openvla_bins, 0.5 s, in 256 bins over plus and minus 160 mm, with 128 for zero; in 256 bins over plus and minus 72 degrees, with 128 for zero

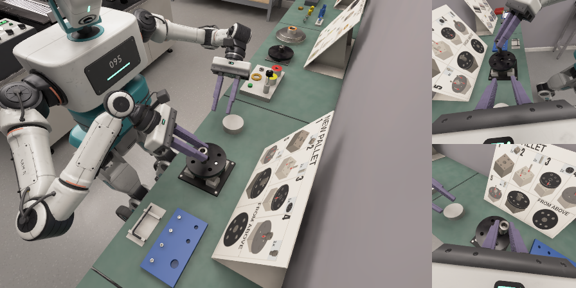R -39 23 671, 72 45 53, -3 79 -62, 27. L 18 -120 789, -24 97 3, -95 -25 21, 40. Base. Camera 695, -1 -61 -79

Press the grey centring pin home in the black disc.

133 122 149 129 127 127 1 128 128 128 128 128 128 79 128 128 128
